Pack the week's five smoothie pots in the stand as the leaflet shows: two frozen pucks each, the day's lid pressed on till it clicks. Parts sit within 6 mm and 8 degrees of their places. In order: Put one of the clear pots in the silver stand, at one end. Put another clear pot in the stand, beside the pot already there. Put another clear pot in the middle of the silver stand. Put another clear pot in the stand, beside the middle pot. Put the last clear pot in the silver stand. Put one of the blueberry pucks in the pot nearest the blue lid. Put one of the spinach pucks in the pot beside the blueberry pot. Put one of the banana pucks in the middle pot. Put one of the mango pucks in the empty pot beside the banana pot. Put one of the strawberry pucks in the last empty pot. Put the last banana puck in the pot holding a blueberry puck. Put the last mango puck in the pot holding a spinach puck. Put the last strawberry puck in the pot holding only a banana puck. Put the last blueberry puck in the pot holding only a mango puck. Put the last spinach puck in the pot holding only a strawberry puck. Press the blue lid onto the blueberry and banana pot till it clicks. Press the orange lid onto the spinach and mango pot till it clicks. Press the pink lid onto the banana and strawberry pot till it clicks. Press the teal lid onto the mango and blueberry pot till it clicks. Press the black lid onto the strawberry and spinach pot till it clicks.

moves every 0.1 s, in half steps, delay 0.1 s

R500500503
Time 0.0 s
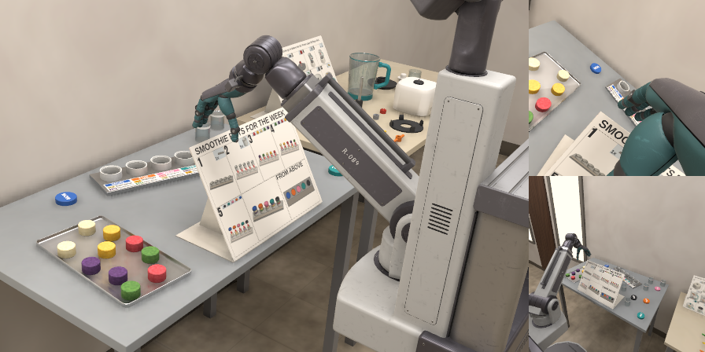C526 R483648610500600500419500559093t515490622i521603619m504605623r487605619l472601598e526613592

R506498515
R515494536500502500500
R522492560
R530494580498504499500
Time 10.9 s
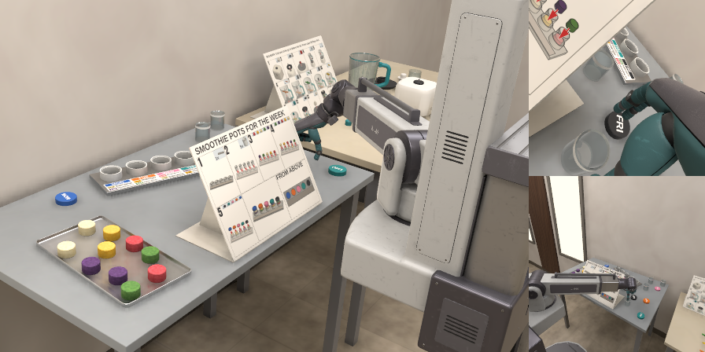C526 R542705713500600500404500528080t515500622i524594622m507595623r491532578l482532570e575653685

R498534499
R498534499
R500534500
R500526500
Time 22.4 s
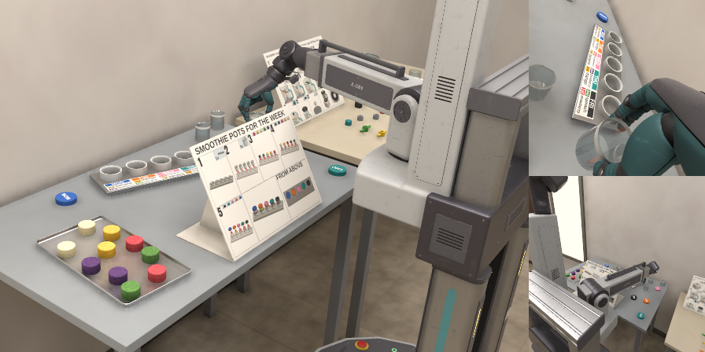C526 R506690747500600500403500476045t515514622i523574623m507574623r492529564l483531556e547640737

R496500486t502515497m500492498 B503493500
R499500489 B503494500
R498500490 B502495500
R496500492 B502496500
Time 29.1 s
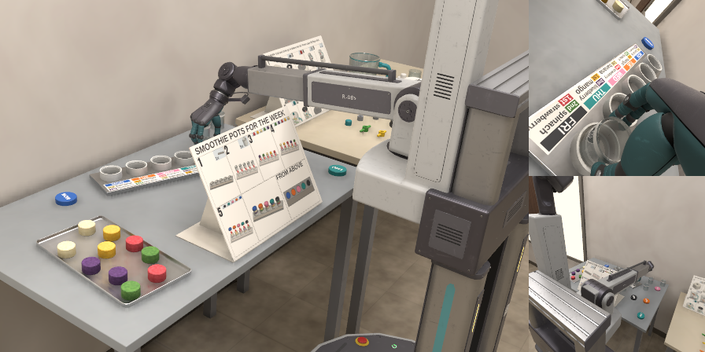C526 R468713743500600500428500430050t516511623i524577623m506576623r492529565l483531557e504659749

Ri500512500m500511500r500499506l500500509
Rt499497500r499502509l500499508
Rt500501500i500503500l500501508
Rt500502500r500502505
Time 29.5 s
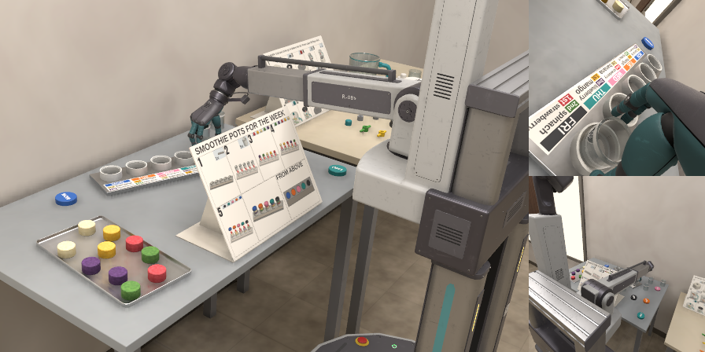C526 R468713743500600500428500430070t515504622i524589623m506588623r492529572l482531564e504659749

Rr500501503l500502504
hold
hold
R500484503t500497500i500503500m500503500l500500502
R500468503
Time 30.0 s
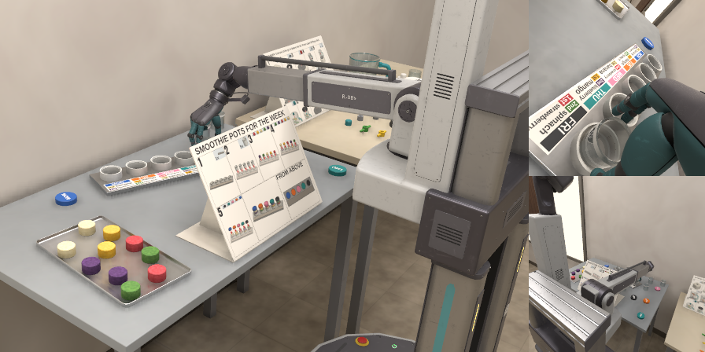C526 R468713743500600500428500430068t515506622i524589623m506589623r491531578l482532569e504659749

R502456501
R503450497
R512456482500498500500
R525470466500496500500
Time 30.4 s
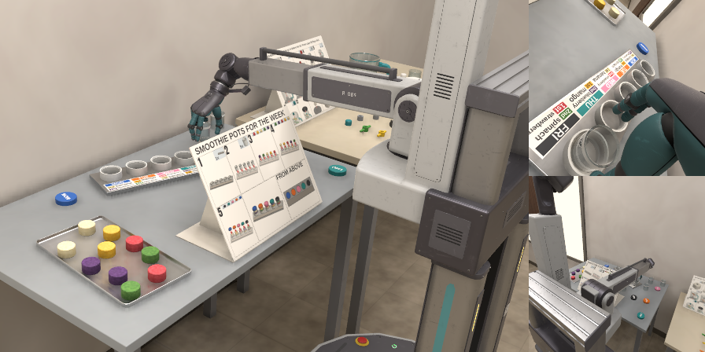C526 R468704743500600500428500430074t515503622i524592622m506592623r491531578l482532570e504652749

R533484460500494500500
R537498455498492499500
R538504454498492499500
R538506454498494499500
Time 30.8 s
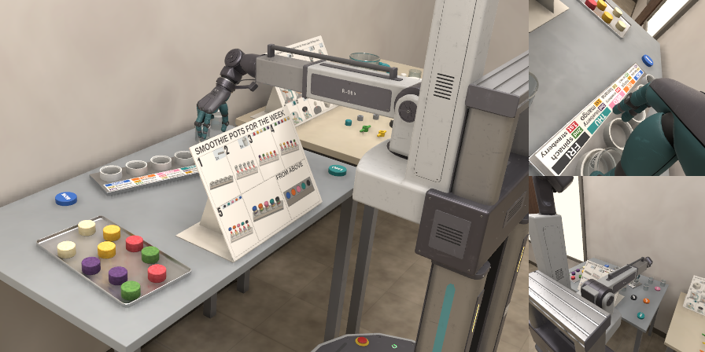C526 R475700734500600500431500427074t515503622i524592622m506592623r491531578l482532570e510648741

R538504454500494500500
R537504452500492500500
R538504454498492499500
R538504454498492499500
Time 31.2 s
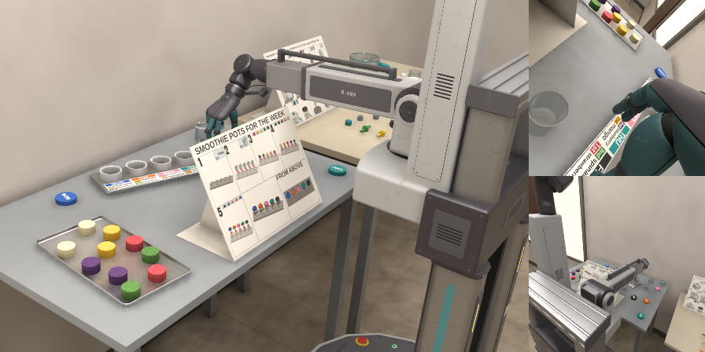C526 R483701723500600501435500424074t515503622i524592622m506592623r491531578l482532570e518649731

R535504454497492500500
R533508454498494499500
R529522459500494500500
R522536467
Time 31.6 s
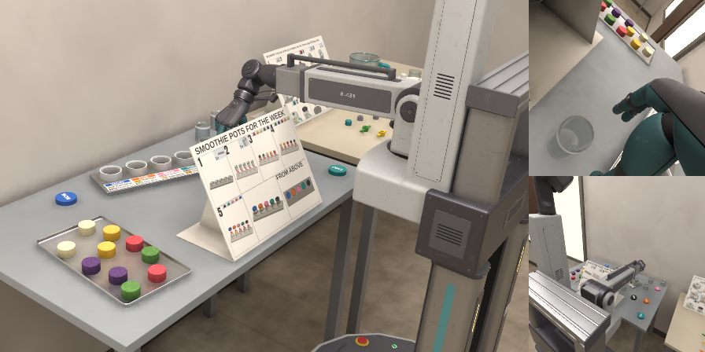C526 R491702713500600500439500420074t515503622i524592622m506592623r491531578l482532570e525650723

R514548483
R509554495
R504542501
R500526500
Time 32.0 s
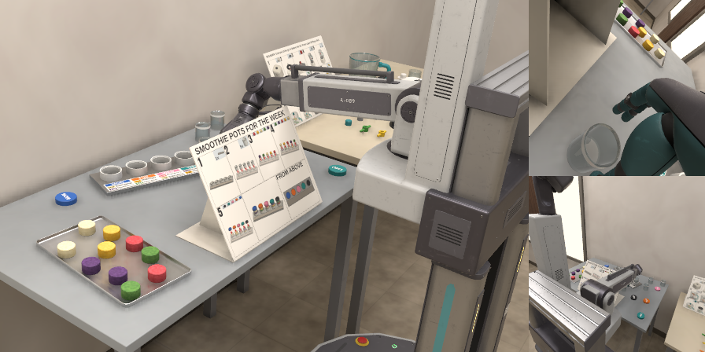C526 R494712708500600500441500419074t515503622i524592622m506592623r491531578l482532570e528658718

R499512502
hold
hold
hold
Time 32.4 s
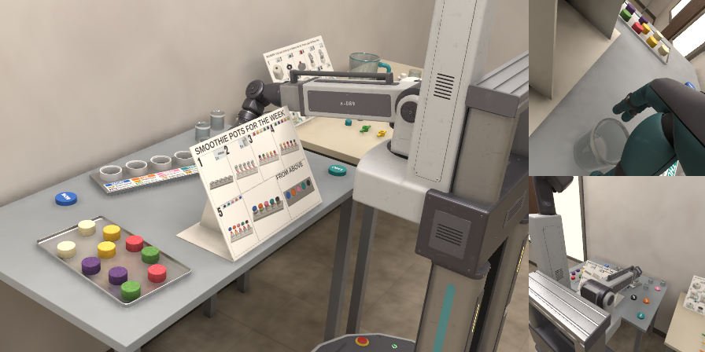C526 R495716708500600500441500419074t515503622i524592622m506592623r491531578l482532570e528661718

Rt500503500i500496501m500497500
Rt500505500i500495501m500495500
Ri500495501
Rt500504500m500495500
Ri500498500m500495500
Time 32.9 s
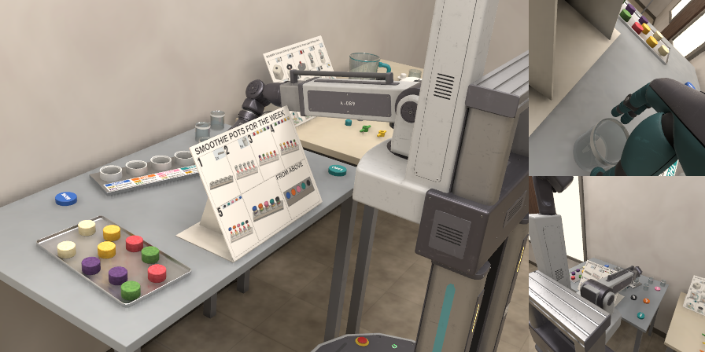C526 R495716708500600500441500419065t515507622i524587623m506587623r491531578l482532570e528661718

Rt500502500m500495500
Rt500503500i500498500m500495500
Rt500503500i500497500m500495500
Rt500503500i500497500m500495500
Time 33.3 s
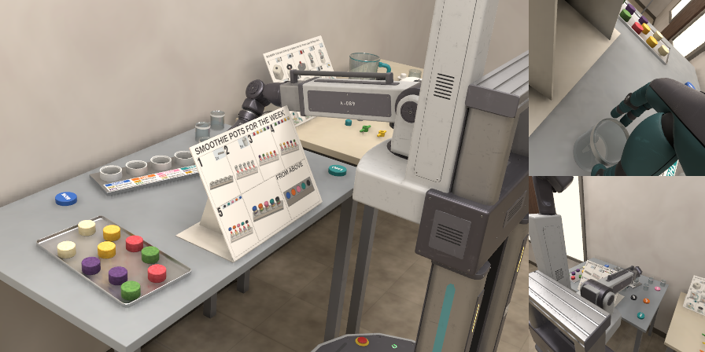C526 R495716708500600500441500419058t515510622i524585623m506581623r491531578l482532570e528661718

Rt500503500i500497500m500495500
Rt500504500i500497500m500494500
Ri500497500m500494500
Rt500499500m500499500
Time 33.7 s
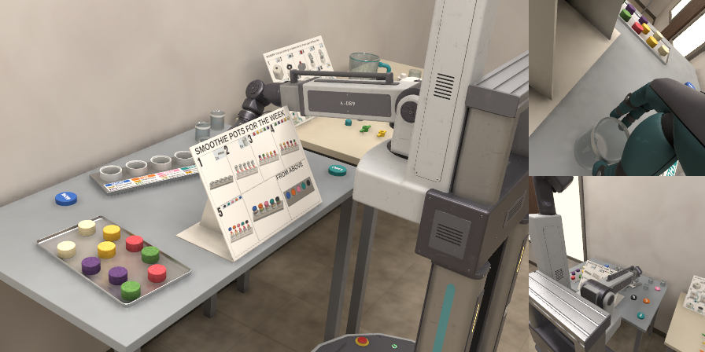C526 R495716708500600500441500419050t515513622i524581623m506575623r491531578l482532570e528661718

Ri500498500
Ri500497500
hold
Ri500497500
Ri500495500
Ri500493500
Rt500501500i500497500m500499500
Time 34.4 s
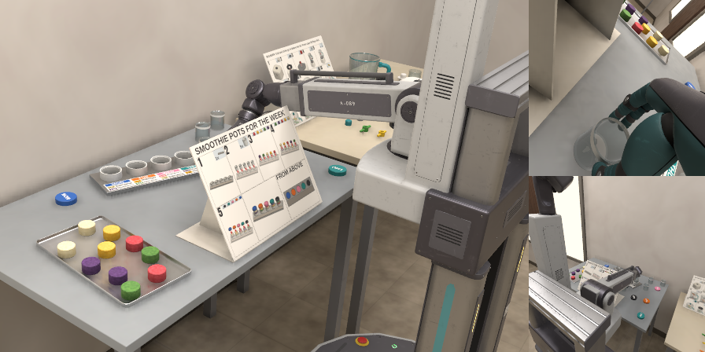C526 R495716708500600500441500419049t515512622i524576623m506575623r491531578l482532570e528661718

Rt500508499i499496499m500496499r500500498l500500499
Rt501514498i499494499m500493498r500499496l501499497
Rt501518497i499491499m500492498l502499496
R499490502498498499500t501516497r500499496l502499496
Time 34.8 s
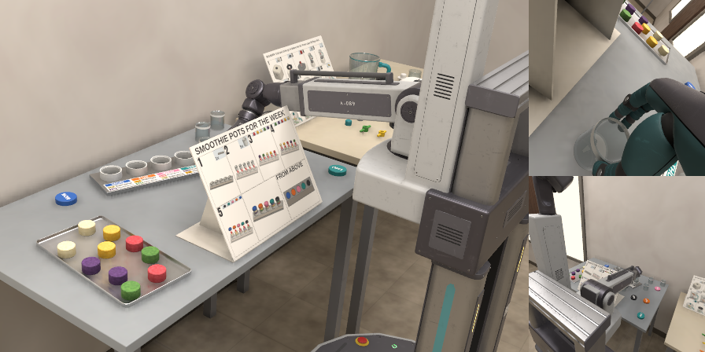C526 R495716708500600500441500419046t516514622i524575623m506574623r491531576l482532568e528661718

R500472503498496499500t501516497i499489499m500491498r500499496l502500496
R499450504500496500500r500499496l501499496
R500430503500494500500r500499496l501499496
R488428508500492500500r500499496l501499496
